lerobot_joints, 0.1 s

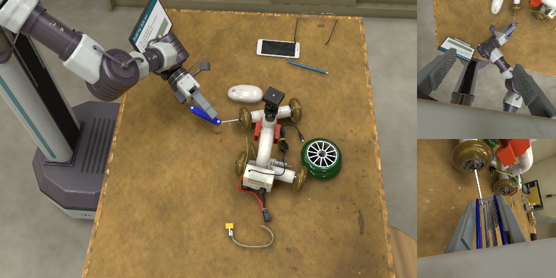R joints 48 15 -92 72 -66 -103 -73, 565 -216 850, 71 -60 -36, 12 -41 91, 36. L joints 146 -15 -140 76 -30 66 -166, 510 -70 1290, 0 0 -100, 0 -100 0, 104. Torso joints 835. Camera 629 -891 1896, -6 50 -86, 100 8 -2
{"right_j1.pos": 47.8, "right_j2.pos": 15.3, "right_j3.pos": -91.6, "right_j4.pos": 72.4, "right_j5.pos": -66.4, "right_j6.pos": -102.9, "right_j7.pos": -72.5, "right_grip.pos": 35, "left_j1.pos": 145.7, "left_j2.pos": -14.9, "left_j3.pos": -139.7, "left_j4.pos": 76.0, "left_j5.pos": -29.8, "left_j6.pos": 65.7, "left_j7.pos": -166.4, "left_grip.pos": 100, "t1.pos": 835.3}

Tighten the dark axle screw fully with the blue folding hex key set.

{"right_j1.pos": 48.5, "right_j2.pos": 15.2, "right_j3.pos": -92.7, "right_j4.pos": 72.3, "right_j5.pos": -66.4, "right_j6.pos": -102.1, "right_j7.pos": -72.1, "right_grip.pos": 0, "left_j1.pos": 145.7, "left_j2.pos": -14.9, "left_j3.pos": -139.7, "left_j4.pos": 76.0, "left_j5.pos": -29.8, "left_j6.pos": 65.7, "left_j7.pos": -166.4, "left_grip.pos": 100, "t1.pos": 835.3}
